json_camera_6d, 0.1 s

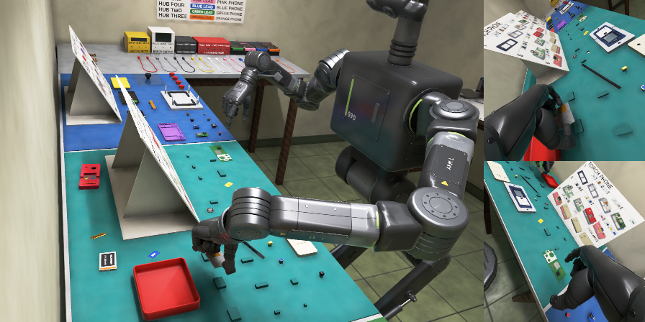R -19 -135 1386, -12 87 47, -59 32 -74, 51, tips 16 3 124, 15 95 125, 6 43 75, -10 40 66, -22 39 60. L -50 209 839, -12 88 47, 53 45 -72, 25, tips 16 -19 106, 16 -74 107, 6 -43 68, -10 -42 61, -22 -41 55. Base. Camera 634, 12 -88 -47
{"right": {"position": [-0.019, -0.135, 1.386], "rotation": [0.799, 0.366, -0.477, -0.589, 0.319, -0.742], "gripper": 0.051, "thumb": [0.016, 0.003, 0.124], "index": [0.015, 0.095, 0.125], "middle": [0.006, 0.043, 0.075], "ring": [-0.010, 0.040, 0.066], "little": [-0.022, 0.039, 0.060]}, "left": {"position": [-0.050, 0.209, 0.839], "rotation": [0.842, -0.162, 0.514, 0.527, 0.452, -0.720], "gripper": 0.025, "thumb": [0.016, -0.019, 0.106], "index": [0.016, -0.074, 0.107], "middle": [0.006, -0.043, 0.068], "ring": [-0.010, -0.042, 0.061], "little": [-0.022, -0.041, 0.055]}, "base": [0.000, 0.000, 0.000]}

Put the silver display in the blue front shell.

{"right": {"position": [-0.026, -0.124, 1.383], "rotation": [0.755, 0.389, -0.527, -0.644, 0.289, -0.709], "gripper": 0.035, "thumb": [0.016, 0.014, 0.109], "index": [0.015, 0.081, 0.111], "middle": [0.006, 0.043, 0.075], "ring": [-0.010, 0.040, 0.067], "little": [-0.022, 0.038, 0.060]}, "left": {"position": [-0.029, 0.196, 0.870], "rotation": [0.852, -0.154, 0.501, 0.511, 0.458, -0.728], "gripper": 0.023, "thumb": [0.016, -0.020, 0.106], "index": [0.017, -0.072, 0.107], "middle": [0.006, -0.043, 0.069], "ring": [-0.011, -0.042, 0.061], "little": [-0.021, -0.041, 0.055]}, "base": [0.000, 0.000, 0.000]}
